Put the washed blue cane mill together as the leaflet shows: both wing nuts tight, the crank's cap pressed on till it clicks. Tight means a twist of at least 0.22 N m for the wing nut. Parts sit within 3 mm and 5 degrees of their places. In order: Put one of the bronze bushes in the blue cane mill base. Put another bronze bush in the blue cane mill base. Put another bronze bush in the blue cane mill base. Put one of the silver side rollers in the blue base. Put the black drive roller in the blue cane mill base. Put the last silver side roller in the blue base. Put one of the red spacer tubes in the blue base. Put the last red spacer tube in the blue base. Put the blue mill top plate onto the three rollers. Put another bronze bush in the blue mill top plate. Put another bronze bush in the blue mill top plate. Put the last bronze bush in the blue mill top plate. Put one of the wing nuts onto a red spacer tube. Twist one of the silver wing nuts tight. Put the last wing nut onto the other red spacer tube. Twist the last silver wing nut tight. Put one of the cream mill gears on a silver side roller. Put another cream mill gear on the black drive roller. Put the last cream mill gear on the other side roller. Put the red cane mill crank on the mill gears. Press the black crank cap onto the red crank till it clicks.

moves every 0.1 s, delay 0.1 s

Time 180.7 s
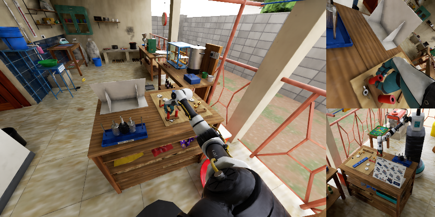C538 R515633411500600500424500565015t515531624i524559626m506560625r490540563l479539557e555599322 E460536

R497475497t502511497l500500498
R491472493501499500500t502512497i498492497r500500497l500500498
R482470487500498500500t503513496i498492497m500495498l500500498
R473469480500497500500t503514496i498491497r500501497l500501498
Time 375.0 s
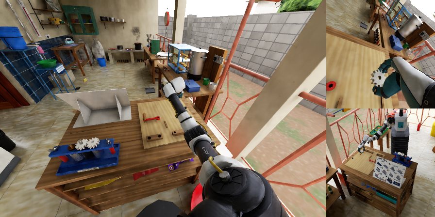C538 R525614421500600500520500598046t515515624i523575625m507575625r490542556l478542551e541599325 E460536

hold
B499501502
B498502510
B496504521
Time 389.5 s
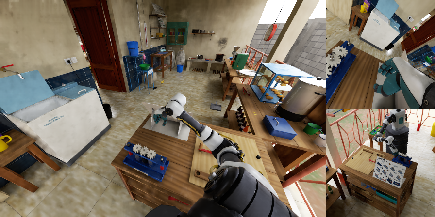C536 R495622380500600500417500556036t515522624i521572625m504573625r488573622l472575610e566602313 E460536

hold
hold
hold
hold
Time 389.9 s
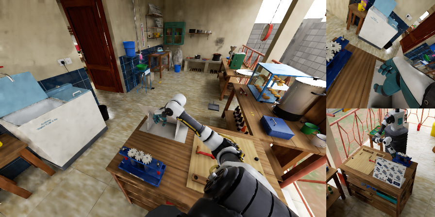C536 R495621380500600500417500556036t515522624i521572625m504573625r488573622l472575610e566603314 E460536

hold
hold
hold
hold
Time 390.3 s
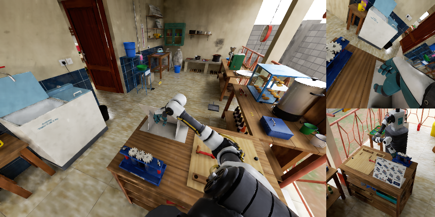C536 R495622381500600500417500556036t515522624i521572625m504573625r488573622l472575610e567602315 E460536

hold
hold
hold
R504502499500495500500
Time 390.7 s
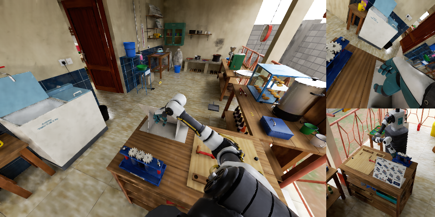C536 R495621381500600500417500556036t515522624i521572625m504573625r488573622l472575610e567602315 E460536

R509505499500490500500
R514508498500486500500
R516509497500483500500
R518511497500481500500
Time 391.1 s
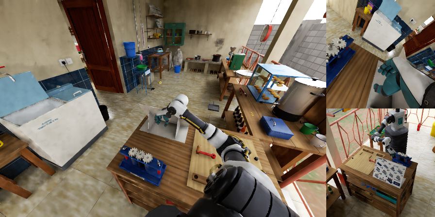C536 R498624381500600500411500546036t515522624i521572625m504573625r488573622l472575610e573597315 E460536

R518511498500480500500
R519511498500480500500
R519511497500480500500
R520510496500481500500
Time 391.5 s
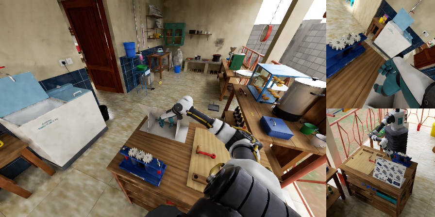C536 R506629380500600500402500520036t515522624i521572625m504573625r488573622l472575610e579589315 E460536

R521510495500481500500
R521509495500480500500
R521509494500480500500
R522509493499480500500
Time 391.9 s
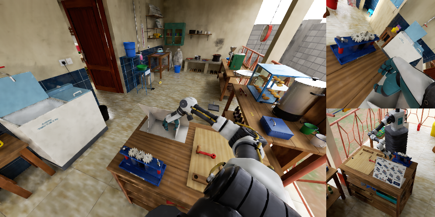C536 R514633379500600500400500494036t515522624i521572625m504573625r488573622l472575610e580586316 E460536

R523508493499480500500
R523508492500480500500
R524508491500481499500
R525508491500480499500
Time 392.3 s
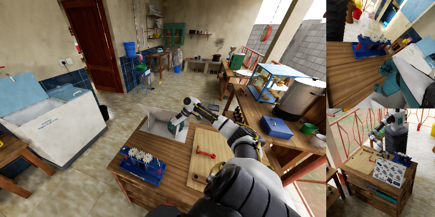C536 R523637376499600499406499466036t515522624i521572625m504573625r488573622l472575610e580586316 E460536

R525508491500480499500
R524508491500480500500
R525508491500481500500
R525507490500481499500
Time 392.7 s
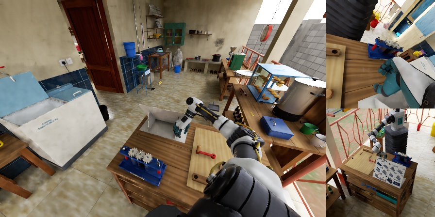C536 R533641373500600500419500442036t515522624i521572625m504573625r488573622l472575610e579587317 E460536

R526507490500480499500
R526507489500480499500
R526508489499480500500
R528508489500480499500
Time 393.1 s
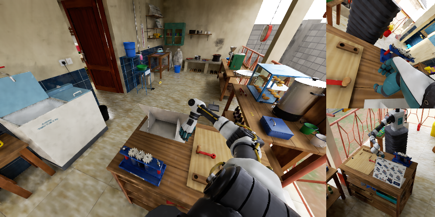C536 R544645370500600500437500422036t515522624i521572625m504573625r488573622l472575610e579587316 E460536

R528509489500480499500
R529509489500481499500
R529510488500481500500
R532513488500481500500
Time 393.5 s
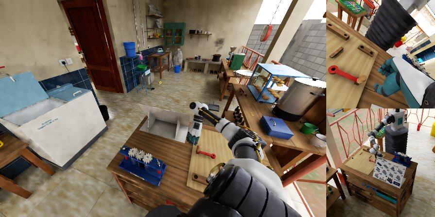C536 R555649366500600500460500408036t515522624i521572625m504573625r488573622l472575610e580588315 E460536

R534516488500483499500
R532523488
R527527490500498499500
R517529493500502500500
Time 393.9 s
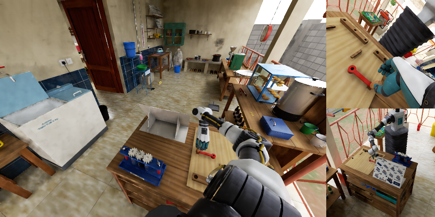C536 R568656362501600500481500402036t515522624i521572625m504573625r488573622l472575610e583588312 E460536

R508525497
R501515498
hold
R499499499
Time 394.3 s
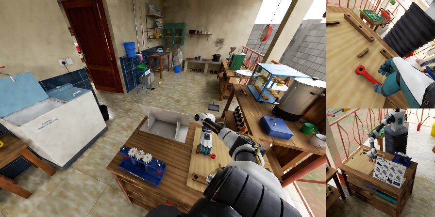C536 R573667360500600499479499402036t515522624i521572625m504573625r488573622l472575610e580594310 E460536

hold
hold
R499503500501501500500
R499509500
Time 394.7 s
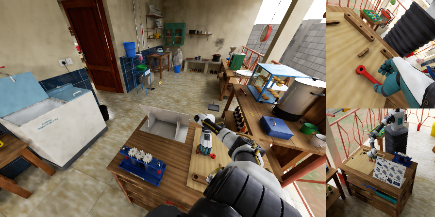C536 R573667360500600500480500402036t515522624i521572625m504573625r488573622l472575610e580594311 E460536

R499513500
R499513499
R499512499
R499511498
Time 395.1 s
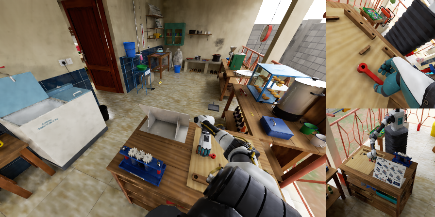C536 R573672361500600500479500402036t515522624i521572625m504573625r488573622l472575610e576599311 E460536

R499506498
R499501499
hold
Rt500504500i500496500m500495500r500495500l500496500
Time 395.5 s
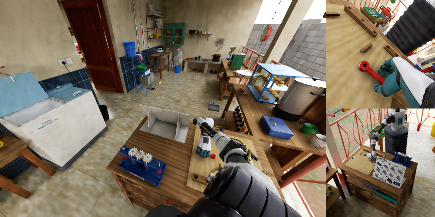C536 R573676361500600500479500402036t515522624i521572625m504573625r488573622l472575610e573601311 E460536

hold
Rt500504500i500496500r500495500l500495500
Rt500504500i500496500m500495500r500495500l501495500
Ri500496500r500495500l501494500
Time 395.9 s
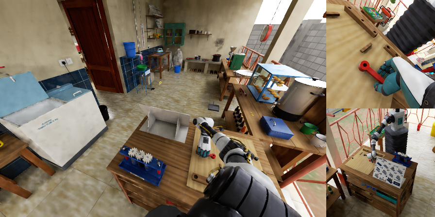C536 R573676361500600500479500402029t515525624i521569625m504568625r488568622l472571610e573601311 E460536

Rt500503500i500496500m500495500r500495500l500494500
Rt500503500i500496500m500495500r500495500l500494500
Rt500504500i500496500m500495500r500495500l500494500
Rt500504500i500496500m500495500r500495500l500494500
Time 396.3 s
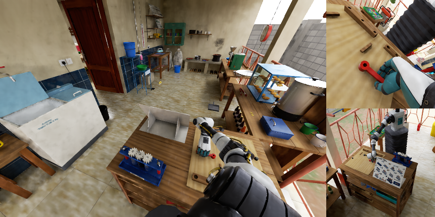C536 R573676361500600500479500402020t515529624i521564625m504562625r488562622l472564610e573601311 E460536

Rt500504500i500496500m500495500r500495500l500494500
Rt500504500i500501500m500499500r500495500l500494500
Rt500504499i500498499m500499499r500498500l500499500
Rt501512496i500495498m500498498
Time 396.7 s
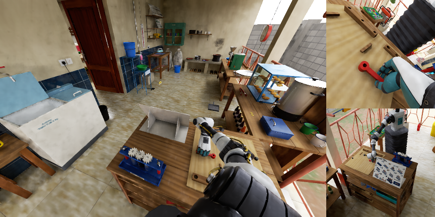C536 R573676361500600500479500402014t515531625i521561625m504558626r488556622l472556610e573601311 E460536

Rt501519493i500490497m500495498r500498499
Rt501519493m500495498r500497499
Ri499489497m500494498l500499499
Rr501496499
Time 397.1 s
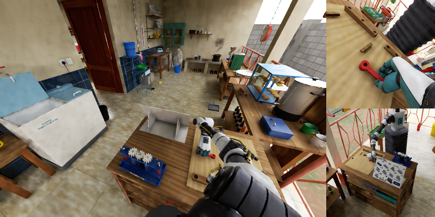C536 R573676361500600500479500402011t516534624i521561625m504559625r487556622l472557610e573601311 E460536

hold
hold
R499494498
R499489499500501500500
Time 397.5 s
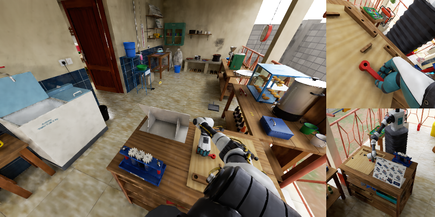C536 R573676361500600500479500402011t516533624i520560625m503558625r488555622l472556609e573601311 E460536

R499477501500504500500
R499468504501507500500
R499466508501512500500
R498470511500516500500
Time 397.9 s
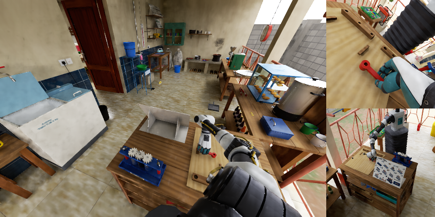C536 R573669361500600501474501403011t516534624i520561625m503558625r488555622l472556609e578596311 E460536

R497477514500518501500
R497482515500519501500
R497487515500520500500
R497489515500521500500
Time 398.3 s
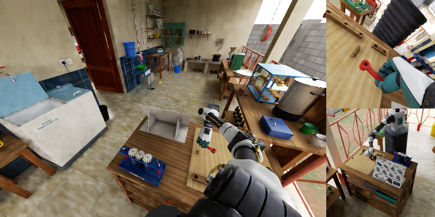C536 R572660367500600501453501412011t516534624i520561626m503558625r488555622l472556609e579590314 E460536

R497491514500520500500t499518494i500489496
R498491513500520500500
R499493512501520500500
R499494512501520500500
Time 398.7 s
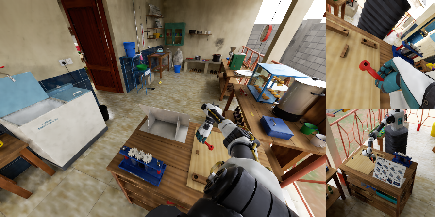C536 R572657374500600500430500429011t516533624i521560625m503558625r488555622l472556609e576589318 E460536

R500496511501520500500
R501498510500520500500
R503500509500520500500
R503502508501520500500
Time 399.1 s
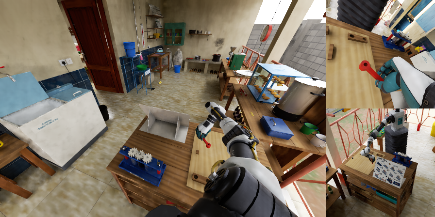C536 R572657379500600500413500451011t516533624i521560625m503558625r488555622l472556609e575587319 E460536

R504504507501519500500
R506505505501518500500
R504504503501515500500
R504503501500512499500
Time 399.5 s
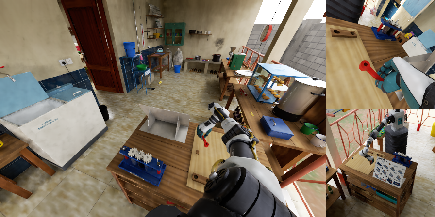C536 R574659383500600500403500475011t516533624i521560625m503558625r488555622l472556609e575586319 E460536

hold
R499498498501502500500
hold
hold
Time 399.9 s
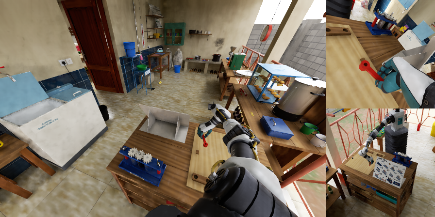C536 R576661384500600500401500486011t516533624i521560625m503558625r488555622l472556609e576586319 E460536

hold
hold
hold
R497497495
hold
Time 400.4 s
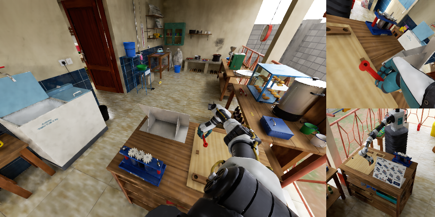C536 R576661384500600501401500486011t516533624i521560625m503558625r488555622l472556609e577586318 E460536

hold
R498496497
hold
Rt498518493m501495498
B500502501
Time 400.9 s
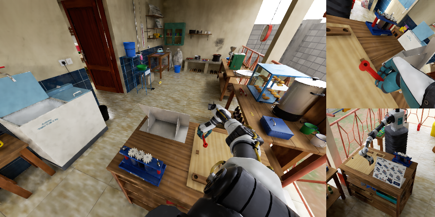C536 R575661384500600501401500486011t516533624i521560625m503558625r488555622l472556609e578586317 E460536

B499511503
B497524507
B495538511
B493549515
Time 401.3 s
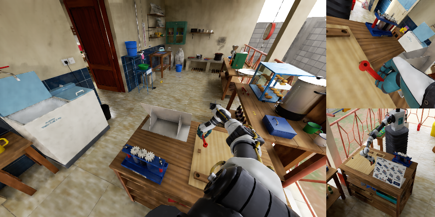C536 R574662382500600500401500486011t515533624i521560625m504558625r488555622l472556609e578586316 E460536

R495492491 B493554516
R498494492 B493556517
B493552516
B494545514
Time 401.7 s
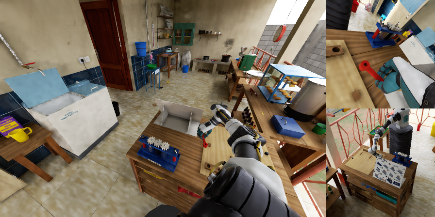C536 R575660383501600501401501486011t515533624i521560625m504558625r488555622l472556609e583585319 E460536

R501500500 B496534510
R501500502 B497520506
hold
hold
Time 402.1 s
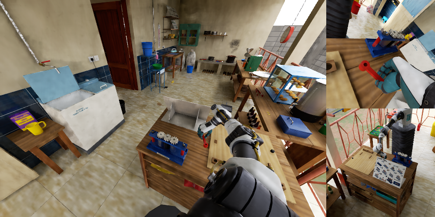C536 R577660384501600501401501486011t515533624i521560625m504558625r488555622l472556609e580586319 E460536

hold
hold
hold
hold
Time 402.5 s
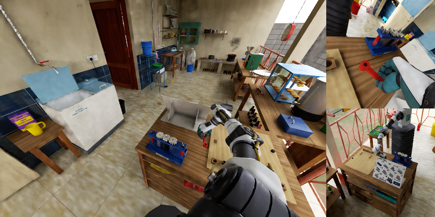C536 R575661383500600501401500486011t515533624i521560625m504558625r488555622l472556609e577586317 E460536

R498496496
hold
hold
hold
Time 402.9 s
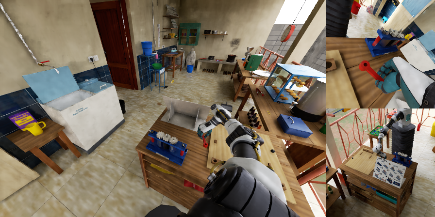C536 R575661384500600501401501486011t515533624i521560625m504558625r488555622l472556609e578586318 E460536

hold
R491494502500505500500
R484492508500510500500
R477490515500514500500
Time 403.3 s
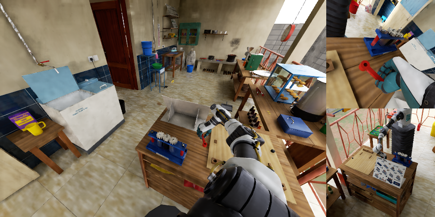C536 R573660385500600501401500490011t515533624i521560625m504558625r488555622l472556609e579586317 E460536

R473490519501517500500
R471489521501519500500
R471488521501520500500
R471488520501520500500
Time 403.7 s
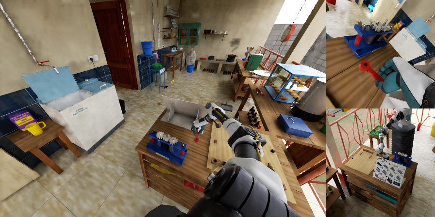C536 R564657393501600501401501513011t515533624i521560625m504558625r488555622l472556609e580586316 E460536

R471488518500520500500t499518494r500496498
R471487515500520501500
R471486513501520501500
R472486509501519500500
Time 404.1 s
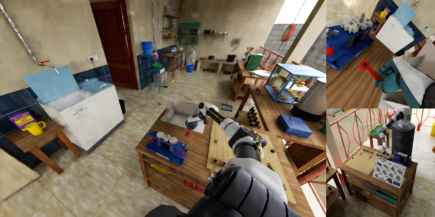C536 R552653401500600500408500540011t515533624i521560625m504558625r487554622l472556609e580586315 E460536

R472485507501520500500
R472484504500520500500
R472484501500520500500
R472483497500520500500
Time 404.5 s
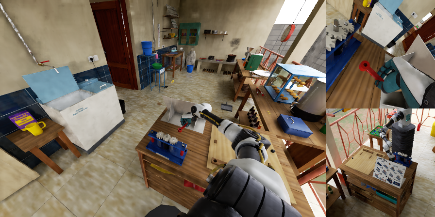C536 R542648404501600500422500563011t515533624i521560625m504558625r487554622l472556609e582587313 E460536

R473483494501520500500
R475482491501520501500
R477483488500520501500
R479483484500520500500
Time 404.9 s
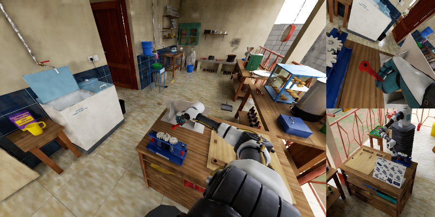C536 R532642402501600501442500581011t515533624i521560625m504558625r487554622l472556609e584588311 E460536

R480483482500520500500
R483484478500520500500
R486484475500520500500
R489484472500520500500
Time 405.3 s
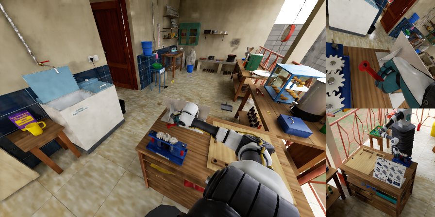C536 R524636394501600501466499594011t515533624i521560625m504558625r487554622l472556609e585590309 E460536

R491485470500519501500
R493486466500519501500
R494487463499520500500
R495488462499520500500
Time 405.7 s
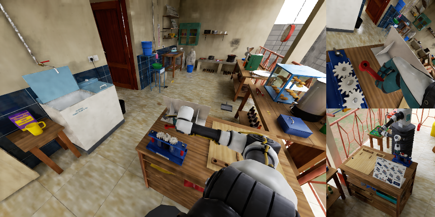C536 R521631382500600502493498600011t515533624i521560625m504558625r487554622l472556609e588587308 E460536

R494489463499519500500
R495492467500517499500
R495496472499515499500
R496503481499510500500
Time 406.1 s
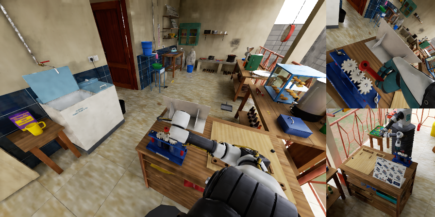C536 R520628369500600502518498598011t515533624i521560625m504558625r487554622l472556609e582601302 E460536

R497507489499505500500
R498507495
hold
hold
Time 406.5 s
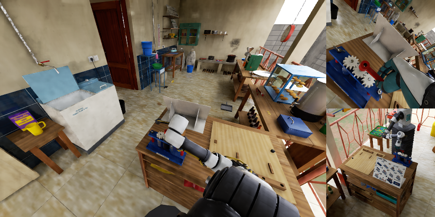C536 R520630365500600501525499597011t515533624i521560625m504558625r487554622l472556609e573614296 E460536

hold
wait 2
R498498500
R498499501
hold
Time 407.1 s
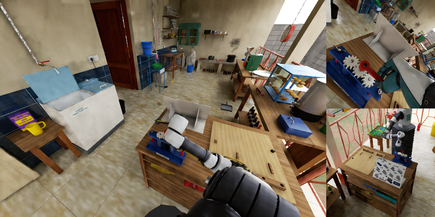C536 R520630365500600501525499597011t515533624i521560625m504558625r487554622l472556609e573614296 E460536

R498499501
hold
hold
R500499500499502498500
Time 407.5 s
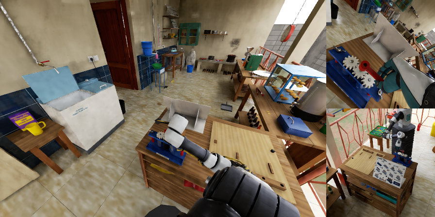C536 R520630365500600501525499597011t515533624i521560625m504558625r487554622l472556609e572614296 E460536

R501501501498503497500
R501504501
R499506500499501499500
R499507499
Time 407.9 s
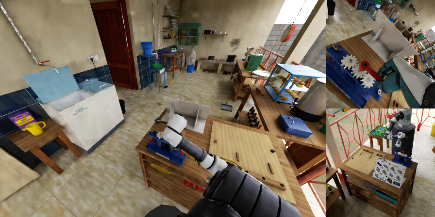C536 R521632366503600499527500596011t515533624i521560625m504558625r487554622l472556609e569617296 E460536

R498507499
R499505499
R499503499
R499501499
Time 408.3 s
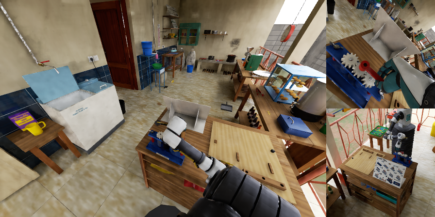C536 R520635366503600498528501596011t515533624i521560625m504558625r487554622l472556609e567619294 E460536

R498501499
hold
R499499500
R499498500499500499500
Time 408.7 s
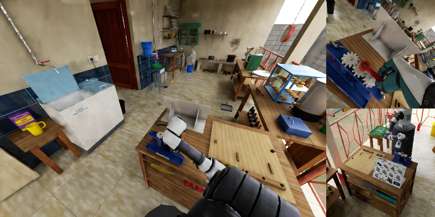C536 R520636366503600498528501596011t515533624i521560625m504558625r487554622l472556609e567619293 E460536

hold
R497498500
hold
R498498499500500499500
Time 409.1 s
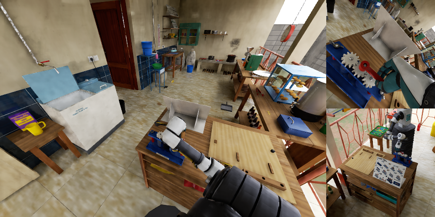C536 R520636366504600497528502596011t515533624i521560625m504558625r487554622l472556609e566620293 E460536

R499498499
hold
hold
R499499499500500499500
hold
